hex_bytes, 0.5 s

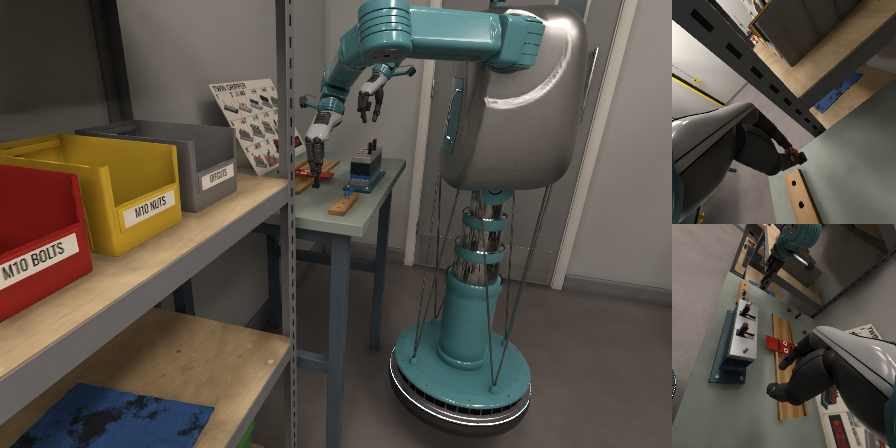R 114 190 1383, 0 100 -1, -75 0 -66, 15, tips 15 26 124, 15 68 125, 6 43 74. L -39 258 973, -1 100 -1, 25 1 97, 1, tips 15 -35 124, 16 -57 126, 6 -45 63. Base. Camera 1210, 1 37 93, 100 -3 0

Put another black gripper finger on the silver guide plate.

800800800800800800D8B8008008008008008008008008007E48FD6C8808804C8AFFF800800800800800800800800800800800800
